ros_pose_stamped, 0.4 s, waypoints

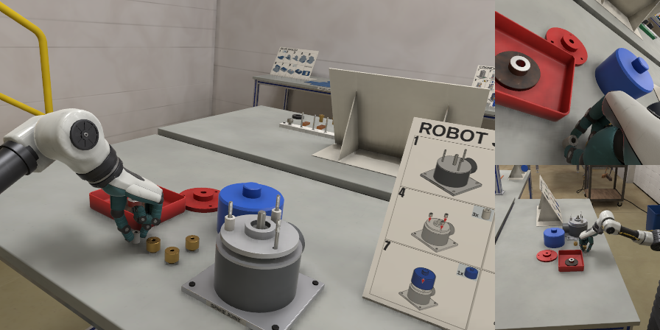R 485 -388 22, 0 0 -100, 97 -26 0, 2, tips 15 34 124, 16 59 125, 6 44 69, -10 41 62, -21 39 56. Base. Camera 80 -902 387, 77 54 -33, 60 -80 8
pose: {position: {x: 0.4846, y: -0.3877, z: 0.0219}, orientation: {x: -0.793, y: -0.609, z: 0.002, w: 0.001}}
gripper: {position: 0.0023}
thumb: {thumb_x: 0.0153, thumb_y: 0.0338, thumb_z: 0.1241}
index: {index_x: 0.0157, index_y: 0.0585, index_z: 0.1254}
middle: {middle_x: 0.0061, middle_y: 0.0437, middle_z: 0.0690}
ring: {ring_x: -0.0096, ring_y: 0.0410, ring_z: 0.0616}
little: {little_x: -0.0214, little_y: 0.0395, little_z: 0.0559}
base: {forward: 0.0000, left: 0.0000, turn_left: 0.000}

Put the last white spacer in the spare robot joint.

pose: {position: {x: 0.4871, y: -0.4044, z: 0.0794}, orientation: {x: -0.793, y: -0.609, z: 0.002, w: 0.000}}
gripper: {position: 0.0000}
thumb: {thumb_x: 0.0163, thumb_y: 0.0383, thumb_z: 0.1233}
index: {index_x: 0.0167, index_y: 0.0537, index_z: 0.1243}
middle: {middle_x: 0.0063, middle_y: 0.0443, middle_z: 0.0650}
ring: {ring_x: -0.0100, ring_y: 0.0419, ring_z: 0.0581}
little: {little_x: -0.0215, little_y: 0.0410, little_z: 0.0526}
base: {forward: 0.0004, left: 0.0001, turn_left: 0.000}
